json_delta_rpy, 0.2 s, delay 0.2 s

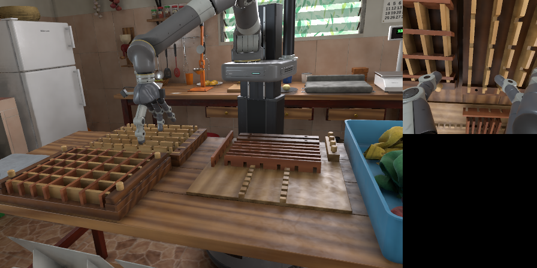R 643 -98 123, 1 0 -100, -96 -27 -1, 117, tips 0 -74 176, 30 125 157, 0 66 178, -30 124 157. Base. Camera 1355 626 418, -78 -55 -30, -56 82 -6

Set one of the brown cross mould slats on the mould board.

{"arm": {"position": {"x": -13.2, "y": 45.6, "z": 0.8}, "grip": 0.57, "thumb": {"thumb_x": 0.0, "thumb_y": 5.2, "thumb_z": -0.1}, "middle": {"middle_x": 0.0, "middle_y": -7.6, "middle_z": -0.2}}}
